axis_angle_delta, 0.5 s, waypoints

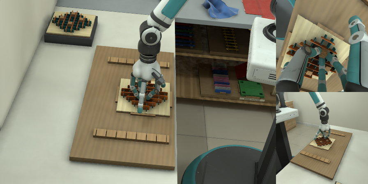R 500 230 69, -2 8 -100, 97 -23 -4, 14, tips 0 -15 146, 95 -31 142, 10 12 147, -9 12 147, -96 -31 141. Camera 292 1443 1068, 15 -77 -63, -97 -25 7

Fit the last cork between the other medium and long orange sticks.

position: -0.2 0.0 -0.2; rotation: -0.14 -0.99 0.02 3.3; gripper: 0.0; thumb: 0.0 0.4 -0.2; index: 0.5 -0.1 -0.3; middle: -0.4 -0.4 -0.2; ring: 0.1 -0.2 -0.1; little: -0.4 -0.1 -0.2
